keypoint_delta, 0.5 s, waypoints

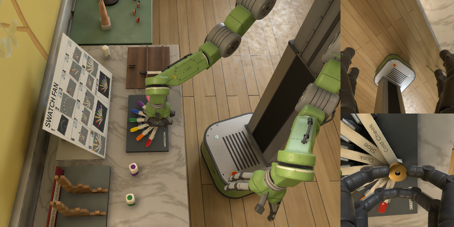R -29 1064 588, 0 100 1, 100 0 -5, 19, tips 19 -17 130, 18 19 130, -18 5 129, -18 -5 129. L 256 884 234, -16 99 -3, -83 -12 55, 126, tips 18 74 147, 18 -74 147, -18 -74 147, -18 74 147. Base. Camera 1898, 1 86 51, 100 -2 0

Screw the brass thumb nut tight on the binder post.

R501488500490499501506500499t499495500i500505500m500506501r500494501 L500500500
